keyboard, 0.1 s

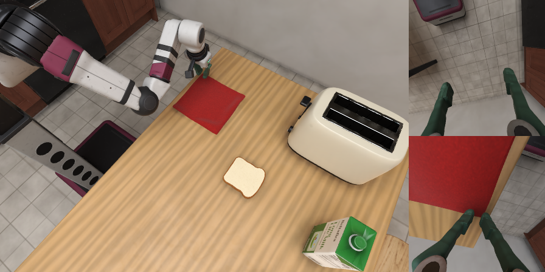R -15 685 617, 12 98 17, -82 0 57, 14. L -440 635 1056, 0 100 0, -82 0 58, 100. Camera 730, -1 89 45, 100 1 0

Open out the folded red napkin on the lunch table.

R> f4
